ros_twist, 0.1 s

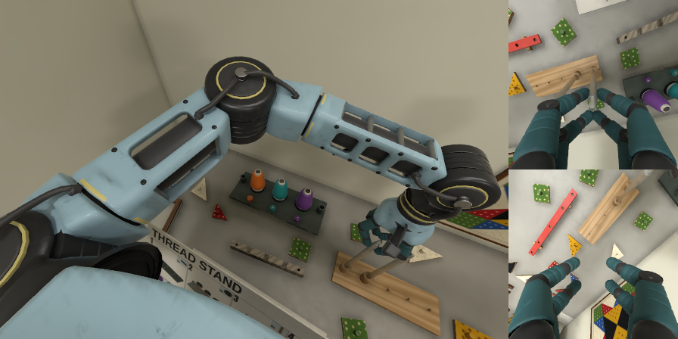R 403 -344 280, 0 0 -100, 74 67 0, 35, tips 19 -26 131, 19 26 131, -19 26 131, -19 -26 131. L 387 -127 203, 0 -1 -100, 27 96 -1, 7, tips 19 11 131, 19 -12 132, -19 -6 131, -19 6 131. Base. Head 28 50. Camera 121 34 632, 56 30 -77, 47 -88 0

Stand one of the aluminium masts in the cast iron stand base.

right_twist: {linear: {x: 0.000, y: 0.000, z: 0.000}, angular: {x: 0.00, y: 0.00, z: 0.00}}
right_gripper: {position: 0.035}
right_thumb: {thumb_x: 0.000, thumb_y: 0.000, thumb_z: 0.000}
right_index: {index_x: 0.000, index_y: 0.000, index_z: 0.000}
right_middle: {middle_x: 0.000, middle_y: 0.000, middle_z: 0.000}
right_ring: {ring_x: 0.000, ring_y: 0.000, ring_z: 0.000}
left_twist: {linear: {x: 0.001, y: 0.003, z: 0.006}, angular: {x: 0.00, y: 0.00, z: 0.00}}
left_gripper: {position: 0.000}
left_thumb: {thumb_x: 0.000, thumb_y: -0.015, thumb_z: -0.012}
left_index: {index_x: 0.000, index_y: 0.036, index_z: -0.042}
left_middle: {middle_x: 0.000, middle_y: 0.028, middle_z: -0.027}
left_ring: {ring_x: 0.000, ring_y: -0.024, ring_z: -0.023}
cmd_vel: {linear: {x: 0.000, y: 0.000}, angular: {z: 0.00}}
head: {pan: 0.00, tilt: 0.00}
